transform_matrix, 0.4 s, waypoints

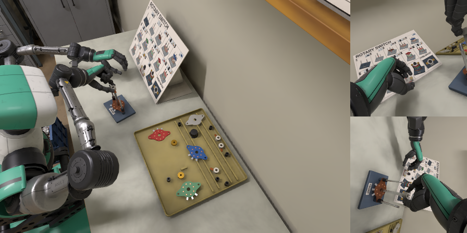R 488 69 149, 60 -27 -76, 38 92 -3, 7, tips 15 31 124, 15 62 125, 7 44 67, -10 42 59, -22 41 54. L 569 224 78, 50 -43 -75, -75 22 -63, 20, tips 15 -30 124, 21 -64 125, 4 -65 125, -12 -65 122, -27 -67 109. Base. Camera 432 -577 806, 27 51 -82, 89 -45 2
right matrix: -0.706 0.379 0.598 0.488 0.270 0.925 -0.268 0.069 -0.655 -0.028 -0.755 0.149; gripper: 0.007; thumb: 0.015 0.031 0.124; index: 0.015 0.062 0.125; middle: 0.007 0.044 0.067; ring: -0.010 0.042 0.059; little: -0.022 0.041 0.054
left matrix: -0.433 -0.747 0.503 0.569 -0.876 0.217 -0.431 0.224 0.213 -0.628 -0.749 0.078; gripper: 0.020; thumb: 0.015 -0.030 0.124; index: 0.021 -0.064 0.125; middle: 0.004 -0.065 0.125; ring: -0.012 -0.065 0.122; little: -0.027 -0.067 0.109
base: 0.000 0.000 0.000

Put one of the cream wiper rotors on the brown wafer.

right matrix: -0.706 0.379 0.598 0.487 0.270 0.925 -0.268 0.069 -0.655 -0.028 -0.755 0.147; gripper: 0.000; thumb: 0.015 0.035 0.123; index: 0.016 0.057 0.124; ring: -0.011 0.041 0.060; little: -0.021 0.041 0.053
left thumb: 0.015 -0.029 0.124; middle: 0.004 -0.064 0.125
